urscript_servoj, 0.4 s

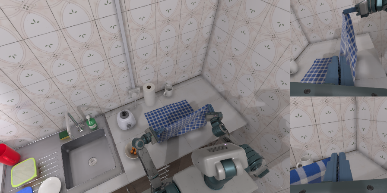R joints -12 32 141 -28 -59 51, 496 -394 1174, 93 -37 -4, -37 -93 -1, 2. L joints 12 -7 120 70 -93 -68, 493 5 1152, 17 -97 -17, -94 -11 -33, 2. Torso joints 857. Camera -10 277 2236, 60 -20 -77, -41 -91 -8
servoj([-0.2074, 0.5591, 2.4618, -0.4811, -1.0215, 0.8942]) # right
rq_move(250) # right
servoj([0.2092, -0.1279, 2.0934, 1.2203, -1.6150, -1.1887]) # left
rq_move(250) # left
set_torso([0.857])

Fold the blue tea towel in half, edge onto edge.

servoj([-0.2141, 0.6078, 2.3917, -0.3318, -0.9787, 0.8563]) # right
rq_move(251) # right
servoj([0.1781, -0.1270, 2.0351, 1.1341, -1.6067, -1.2788]) # left
rq_move(255) # left
